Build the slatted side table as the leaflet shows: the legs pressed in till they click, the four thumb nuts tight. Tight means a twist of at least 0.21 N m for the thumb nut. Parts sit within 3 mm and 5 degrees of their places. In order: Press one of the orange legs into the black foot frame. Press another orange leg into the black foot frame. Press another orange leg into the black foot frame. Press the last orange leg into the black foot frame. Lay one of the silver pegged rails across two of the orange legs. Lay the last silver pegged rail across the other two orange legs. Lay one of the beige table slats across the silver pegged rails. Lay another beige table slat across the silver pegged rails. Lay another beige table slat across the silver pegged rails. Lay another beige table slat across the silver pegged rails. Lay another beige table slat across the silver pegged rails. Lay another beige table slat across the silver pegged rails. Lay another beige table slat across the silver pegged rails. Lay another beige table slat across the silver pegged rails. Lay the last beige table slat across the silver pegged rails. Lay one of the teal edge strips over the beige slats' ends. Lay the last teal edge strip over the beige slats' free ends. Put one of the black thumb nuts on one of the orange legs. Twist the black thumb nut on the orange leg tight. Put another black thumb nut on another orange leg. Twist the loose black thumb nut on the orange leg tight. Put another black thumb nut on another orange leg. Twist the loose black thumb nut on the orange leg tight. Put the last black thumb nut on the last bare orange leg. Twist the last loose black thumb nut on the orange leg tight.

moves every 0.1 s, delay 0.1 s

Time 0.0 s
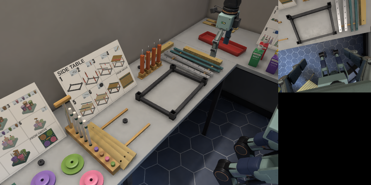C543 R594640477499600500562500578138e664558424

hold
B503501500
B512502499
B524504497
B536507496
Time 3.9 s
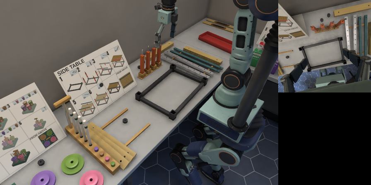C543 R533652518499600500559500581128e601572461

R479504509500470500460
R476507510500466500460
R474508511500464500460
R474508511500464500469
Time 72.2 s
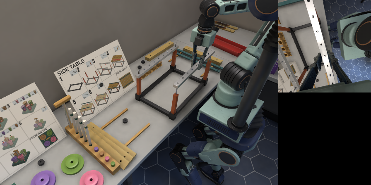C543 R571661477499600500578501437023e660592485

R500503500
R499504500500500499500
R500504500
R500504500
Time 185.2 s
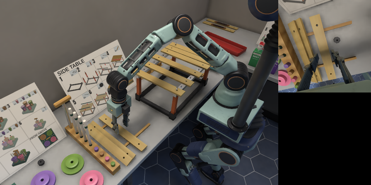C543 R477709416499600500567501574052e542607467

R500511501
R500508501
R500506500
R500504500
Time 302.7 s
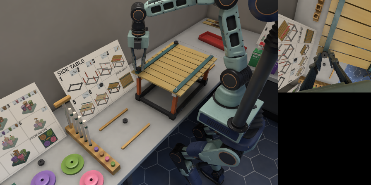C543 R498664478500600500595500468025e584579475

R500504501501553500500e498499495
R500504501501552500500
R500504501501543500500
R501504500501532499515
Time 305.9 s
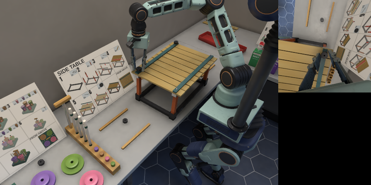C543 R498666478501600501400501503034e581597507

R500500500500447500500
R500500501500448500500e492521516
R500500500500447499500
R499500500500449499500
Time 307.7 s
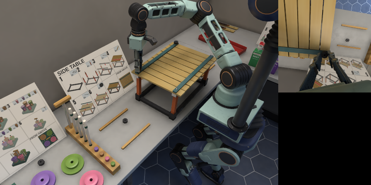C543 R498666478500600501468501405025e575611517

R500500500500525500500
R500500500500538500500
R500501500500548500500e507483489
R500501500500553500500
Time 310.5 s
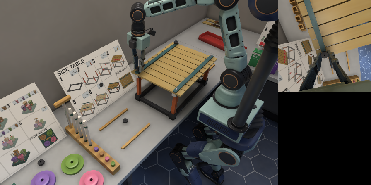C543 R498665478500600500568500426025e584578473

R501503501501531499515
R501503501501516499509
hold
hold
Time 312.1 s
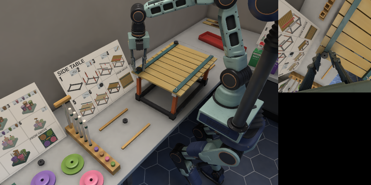C543 R498666478500600500598500521034e584580478

R500500500499448499500
R500500499499448500500
R500500500500448500500e500507517
R500500500500446500500
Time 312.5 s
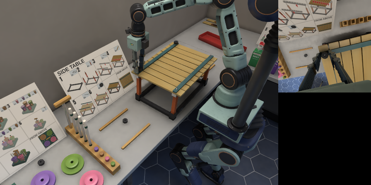C543 R498666478500600501545499590034e584583486

R499500501499447499500
R500500500499447499500e497511521
R500500500500448500500
R500500500500448500500
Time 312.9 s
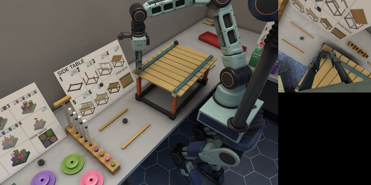C543 R498666478501600500475500597034e584586493

R500500499500448499500e495516522
R500500500500447499500
R500500501499447499500
R500500500499448499500e494519520
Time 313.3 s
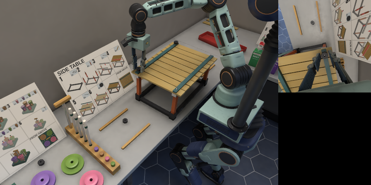C543 R498666478500600501413500550034e582592502

R499500500500447500500
R500500500500447500500
R500500499500447499500e492521517
R500501500500448499500
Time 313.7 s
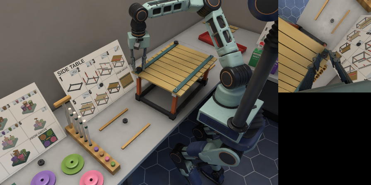C543 R498666478500600501404501473034e580600510

R499501500500450500500
R500500500500458500500
R500500500500471499500e494513507
R500500500500484499500
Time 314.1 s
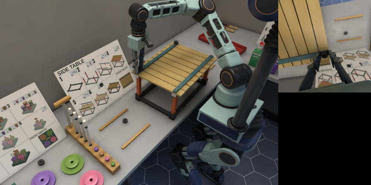C543 R498666478500600501446501416034e577608515

R500500500500495500500
hold
R500500500500501500466
hold
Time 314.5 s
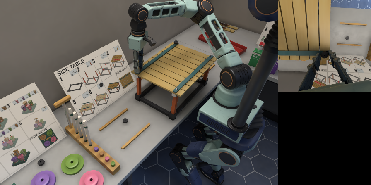C543 R498666478501600501459501409034e576610516

hold
hold
hold
hold
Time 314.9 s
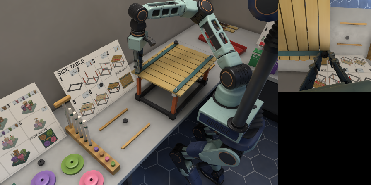C543 R498666478501600501458501409026e576610516

hold
hold
R500500500500511500500
R500500500500523500500
R500500500500537500500e506487492
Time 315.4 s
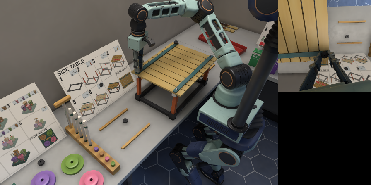C543 R498666478501600501444501417025e576608515

R500500499500547501500
R500500499501552501500
R500500499500551500500e507482486
R500501499500551500500
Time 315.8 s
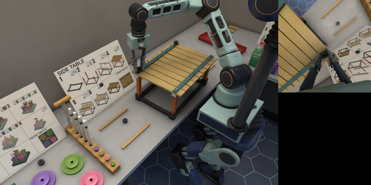C543 R498666478501600501405501468025e579602511

R500501499500552500500
R499501499501552501500e506483482
R499501499501553500500
R499501499500552500500
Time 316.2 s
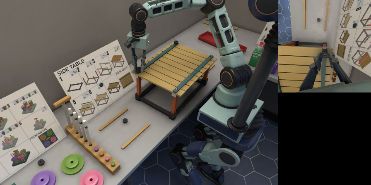C543 R498666478501600501410501545025e582594504

R499501499501553501500e505484480
R499502499501553501500
R499502499501551501500
R499502500501552501500e502489480
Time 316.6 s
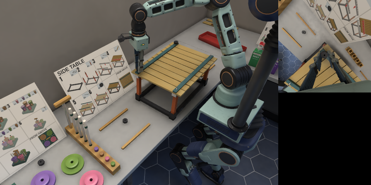C543 R498666478501600500470500595025e584587495

R499502500501552501500
R499502500501553500500
R499502500501553500500
R499502501502552500500e500494485
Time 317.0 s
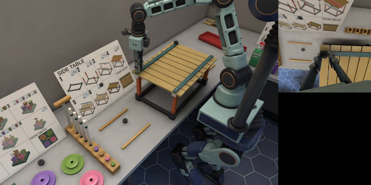C543 R498666478501600499546500589025e584583486

R499502501502553500500
R499502501502553500500
R500502501502553500500
R500502501502553500500e499497490
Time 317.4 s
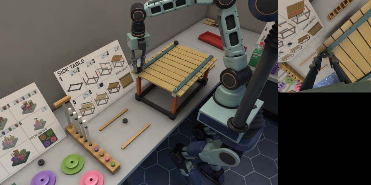C543 R498666477500600499598500520025e584580478

R500503501502553499500
R500503501501553499500
R501503501501551500500
R501503501501552499500
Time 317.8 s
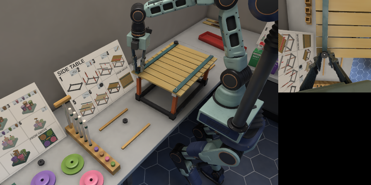C543 R498666477500600500588500453025e584579475

R501503501501551499500
R501503501501541499500
R501503501501530499515
R501503501501516499509
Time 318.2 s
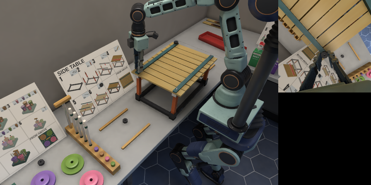C543 R498665478500600500539500408025e584578471

R501502500501505499500
hold
R500500500
hold
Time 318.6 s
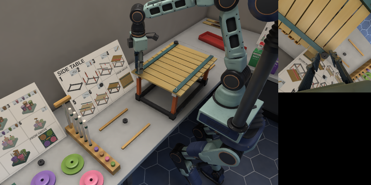C543 R498666478501600501530500405039e583578470

hold
hold
R500500500500498500500
R500500500500489500500e501500505
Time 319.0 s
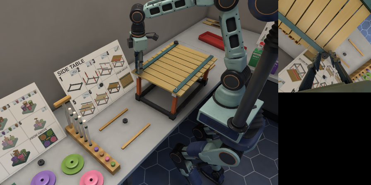C543 R498666478501600501531500405034e583578470

R500500500500477500500
R500500501499463500500
R500500499499453500500
R500500500499449499500
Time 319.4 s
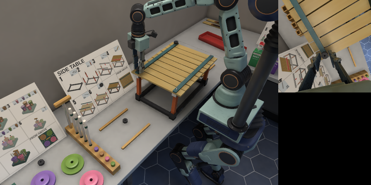C543 R498666478500600500567500426034e583578472

R500500500500447499500e500503511
R500501500499448500500
R501500500499447500500
R500500500499446500500
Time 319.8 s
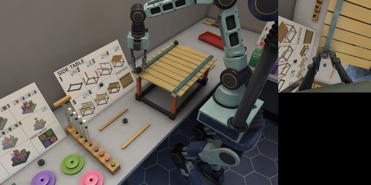C543 R498666478500600500600500496034e584579476

R500500500500447499500e500505514
R500500500500448499500
R500500500499448500500
R500500500499447500500
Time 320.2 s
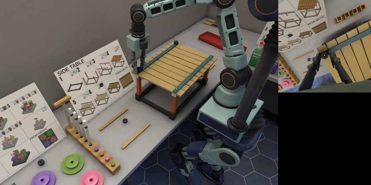C543 R498666478500600501566499576034e584581483

R500500500499446499500e499509519
R500500500500447499500
R499500501500447500500e499510520
R500500499499448500500
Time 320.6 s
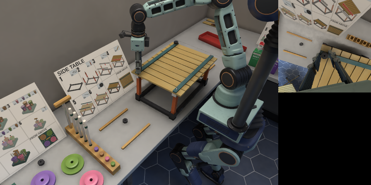C543 R498666478500600501491499600034e584585491

R500500500499447499500
R500500500500447499500e496515522
R499500500500448500500
R500500500500448500500
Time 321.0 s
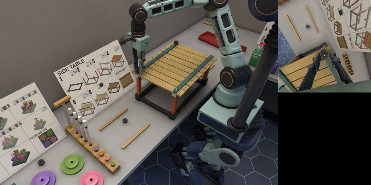C543 R498666478501600501428500570034e583589498

R500500500500448499500e494517520
R500500500500448499500
R500500500499448499500
R500500500499448500500e493521518
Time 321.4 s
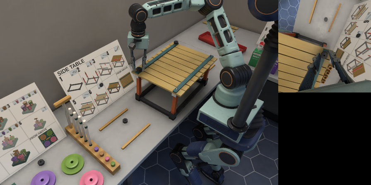C543 R498666478501600501400501499034e581596506

R500500500500446500500
R500500500500448500500
R500500499500448499500e490520514
R499501501500459499500
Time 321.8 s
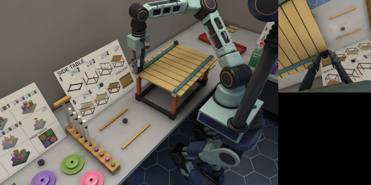C543 R498666478500600500431500427034e578605513

R499501500500470500500
R500500499500483500500
hold
R500500500
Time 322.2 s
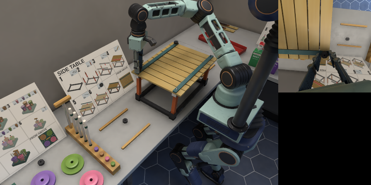C543 R498666478501600500464501407034e576610517

R501500500500501500466
hold
hold
hold
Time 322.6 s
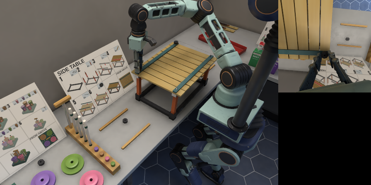C543 R498666478501600500463501407026e576610517

hold
hold
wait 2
R499500500500511500500
R500500500500524500500e503493495
